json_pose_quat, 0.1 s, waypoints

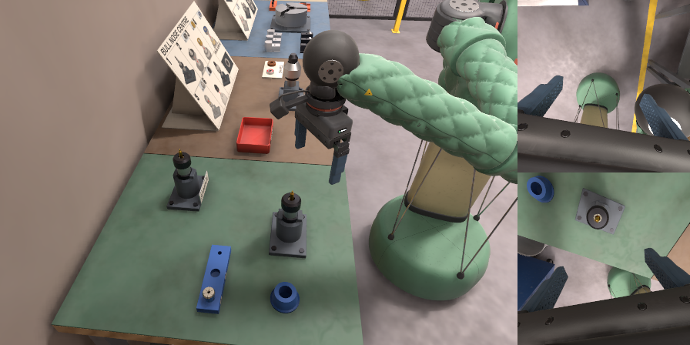R 721 -496 219, 0 0 -100, -67 -74 0, 110. L 636 78 278, 0 0 -100, 0 -100 0, 110. Camera 1250 -420 677, -68 -26 -69, -35 94 -1
{"right": {"position": [0.721, -0.496, 0.219], "rotation": [0.000, -0.933, 0.361, -0.001], "gripper": 0.110}, "left": {"position": [0.636, 0.078, 0.278], "rotation": [0.000, -1.000, 0.000, 0.001], "gripper": 0.110}}

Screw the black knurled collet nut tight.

{"done": true}
